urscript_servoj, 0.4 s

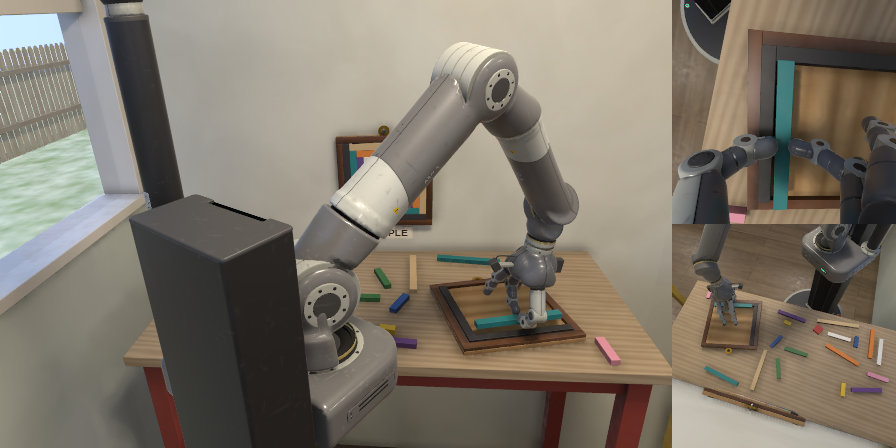R joints 25 42 12 101 -16 52 -76, 579 -116 901, -7 13 -99, 67 74 5, 12, tips 0 -20 158, 30 106 170, 0 15 161, -30 106 170. Torso joints 805. Base. Camera -383 -481 1573, 66 63 -40, 67 -74 -6
servoj([0.4383, 0.7252, 0.2093, 1.7549, -0.2787, 0.9060, -1.3253])
rq_move(235)
set_thumb([0.000, -0.020, 0.158])
set_index([0.030, 0.106, 0.170])
set_middle([0.000, 0.015, 0.161])
set_ring([-0.030, 0.106, 0.170])
set_torso([0.805])
set_base([0.000, 0.000, 0.0000])

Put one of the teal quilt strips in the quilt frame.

servoj([0.4332, 0.7348, 0.2066, 1.7578, -0.2745, 0.8881, -1.3122])
rq_move(255)
set_thumb([0.000, -0.018, 0.156])
set_index([0.030, 0.106, 0.171])
set_middle([0.000, 0.011, 0.159])
set_base([0.000, 0.000, 0.0002])
